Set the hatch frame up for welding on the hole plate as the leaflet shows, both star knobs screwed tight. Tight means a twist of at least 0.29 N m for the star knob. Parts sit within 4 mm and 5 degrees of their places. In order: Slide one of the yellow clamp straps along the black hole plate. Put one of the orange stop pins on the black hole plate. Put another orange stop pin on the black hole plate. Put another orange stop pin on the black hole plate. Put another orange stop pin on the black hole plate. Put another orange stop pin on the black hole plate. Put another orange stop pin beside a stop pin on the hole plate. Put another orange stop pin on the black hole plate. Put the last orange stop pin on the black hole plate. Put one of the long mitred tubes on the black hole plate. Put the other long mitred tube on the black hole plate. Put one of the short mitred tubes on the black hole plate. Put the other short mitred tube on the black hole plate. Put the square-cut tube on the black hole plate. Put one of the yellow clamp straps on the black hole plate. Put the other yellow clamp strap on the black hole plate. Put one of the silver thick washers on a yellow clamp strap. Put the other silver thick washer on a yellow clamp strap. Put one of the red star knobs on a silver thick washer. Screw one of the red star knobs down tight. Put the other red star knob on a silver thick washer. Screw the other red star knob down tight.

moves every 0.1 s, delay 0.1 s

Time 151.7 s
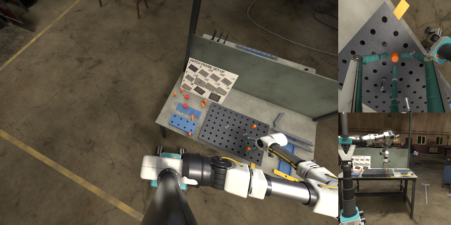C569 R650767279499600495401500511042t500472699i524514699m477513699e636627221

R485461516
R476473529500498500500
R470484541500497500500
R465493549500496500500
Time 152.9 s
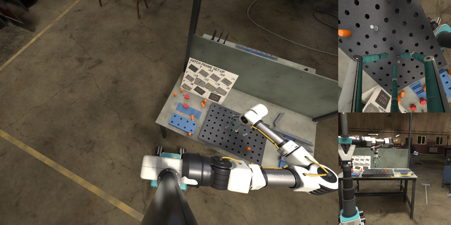C569 R621754323499600497400499500036t500475699i521512699m480512698e643655239

R461497554501496500500t500498501i502502501m497502501e493558548
R461497554501496499500
R461496554501496499500m496502501
R461496554501496499500
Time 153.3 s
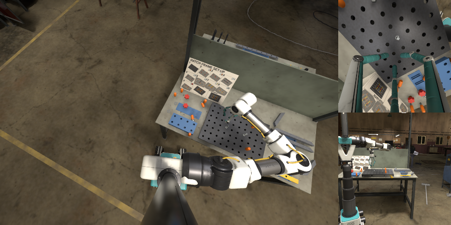C569 R610753338499600497400499496040t500473699i522513700m477513699e641669251

R462495553501497499500
R462496552501497499500
R461496552501496500500t500501500
R461496554501496500500
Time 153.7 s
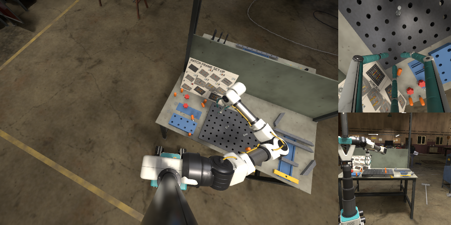C569 R598752356500600497400500493041t500473699i523514700m477513699e634683269

R461496555501496500500
R463498553501497499500
R467500548502497499500
R473507538502497499500
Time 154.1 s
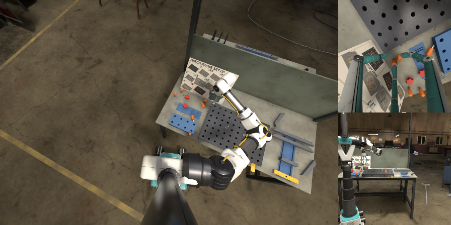C569 R586751374500600498401500488040t500474699i523514700m477513699e623690287

R479513528
R485520517
R489523510
R493521506
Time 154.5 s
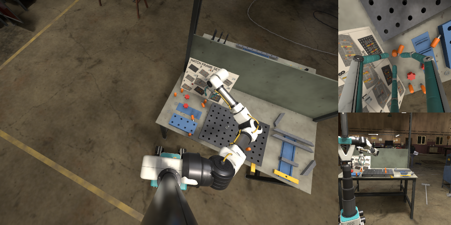C569 R580756383500600499401500486040t500474699i523514700m477513699e614692297

R495517503
R497510501
hold
hold
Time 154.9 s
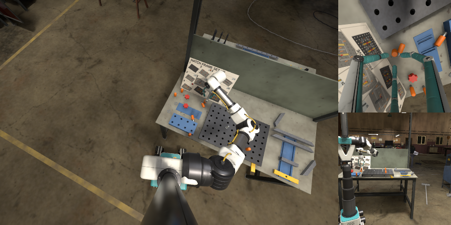C569 R579762384500600499401500486040t500474699i523514700m477513699e612695298

hold
hold
R499506499i500499500m501500500
R499514499i499499500
R498522498t500505499i494496499m506497499
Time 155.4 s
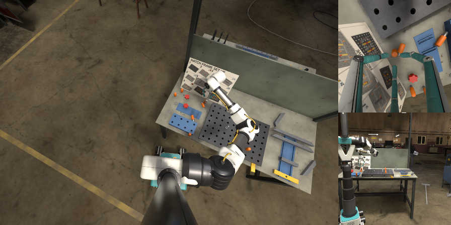C569 R579763384501600499401500486040t500474699i523513700m477513699e612695298

R498524498t500502500i498499500m501499500
R498525498t500505499i493496498m506496498
R499524498t500499500i502501500m499500500
R499520498
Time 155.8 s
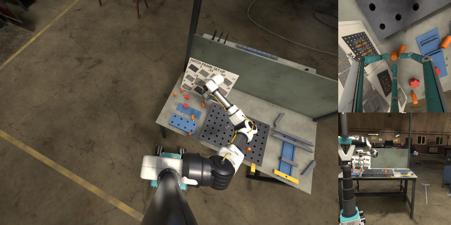C569 R579771384500600499401500486029t500478699i517510699m482511698e611698297

R499515498t500498501m497502501
R498509499
hold
R499500499
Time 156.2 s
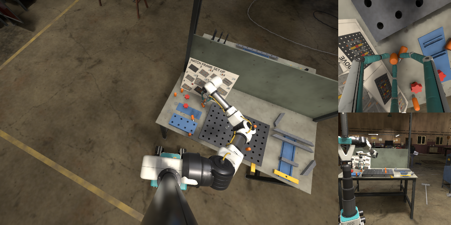C569 R579777384500600499401500486035t500476700i521512699m479512699e610700297

hold
Rt500503500i498499501m501499501
Rt500505500i496498501m503498501
Rt500505500i496498500m504498500
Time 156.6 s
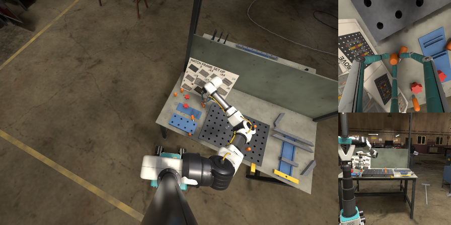C569 R579777384501600499401500486031t500479700i519511700m480511700e610700296

Rt500505500i495497500m505497500
Rt500506500i495497500m505497500
Rt500506500i495497500m505497500
Rt500500499i499499500m501499500
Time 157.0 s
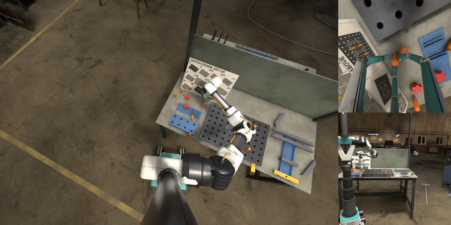C569 R579776384501600499401500486022t500484700i515509700m485509700e610700296

Rt500510496i486492494m513492494
Rt500520492i474485488m526485488
Rt500529488i465480481m535480482
Ri466480483m534481483
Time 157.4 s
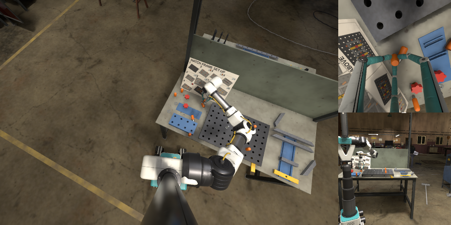C569 R579777384501600499401500486018t500485699i514508699m486508699e610700296

Rt500526490
Ri466480483m534480483
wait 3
R499497499
hold
hold
R499490499
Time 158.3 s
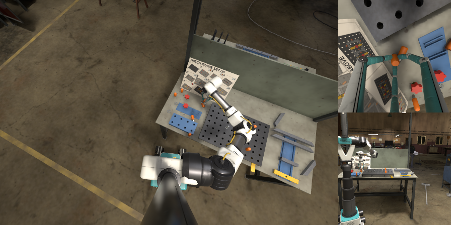C569 R579776384500600499401500486017t500486698i513508699m487508699e610700296

R500480498
R500466498
R501456497
R501448498
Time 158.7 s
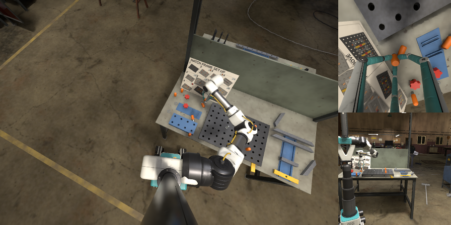C569 R579768383501600500401501486017t500486698i513508699m487508699e612698296

R503445496
R513452487499500501500e518478492
R525464475499500502500
R537477464499500503500
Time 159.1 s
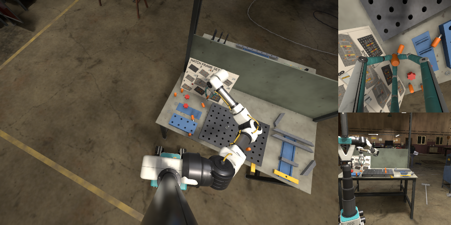C569 R582754381500600499401500486017t500486698i513508699m487508699e615693296

R545487456500500504500i466480482m534479482
R548491454500500504500
R549492453500500504500
R548491455499500503500
